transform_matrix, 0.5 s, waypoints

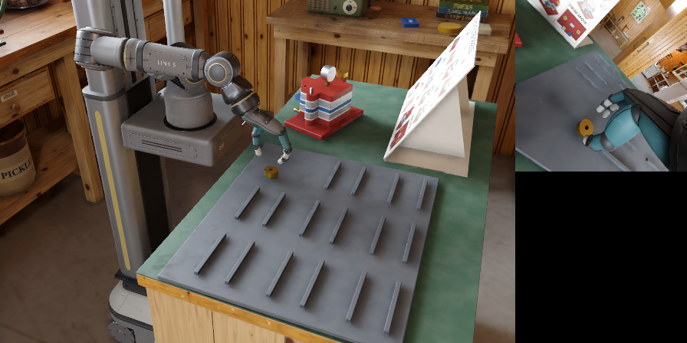R 382 -207 66, 0 1 -100, 100 -7 0, 45, tips 13 11 104, 18 68 105, 3 68 105. Base. Camera 728 -1112 657, -32 77 -55, 92 38 -1
matrix: 0.066 0.998 0.000 0.382 0.998 -0.066 0.006 -0.207 0.006 0.000 -1.000 0.066; gripper: 0.045; thumb: 0.013 0.011 0.104; index: 0.018 0.068 0.105; middle: 0.003 0.068 0.105
base: 0.000 0.000 0.000

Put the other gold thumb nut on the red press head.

matrix: 0.068 0.998 0.000 0.385 0.998 -0.068 0.004 -0.207 0.004 0.000 -1.000 0.027; thumb: 0.013 0.010 0.104
